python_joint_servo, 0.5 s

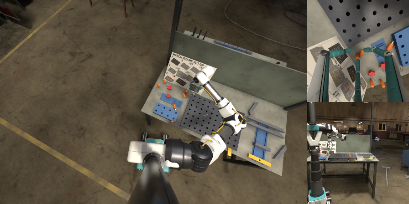R joints 52 51 -54 105 69 -100 -58, 557 -310 964, -2 1 -100, -21 98 1, 40, tips 0 -26 199, 23 14 200, -23 13 199. Torso joints 469. Base. Camera 34 -5 1968, 36 4 -93, 11 -99 -1
arm.servo_j([0.910, 0.888, -0.947, 1.824, 1.210, -1.746, -1.008])
arm.gripper.move(0.040)
arm.move_thumb(0.000, -0.026, 0.199)
arm.move_index(0.023, 0.014, 0.200)
arm.move_middle(-0.023, 0.013, 0.199)
torso.move(0.469)
base.move(0.000, 0.000, 0.000)

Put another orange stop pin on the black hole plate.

arm.servo_j([0.942, 0.734, -1.010, 1.652, 1.118, -1.699, -1.054])
arm.move_middle(-0.023, 0.014, 0.199)
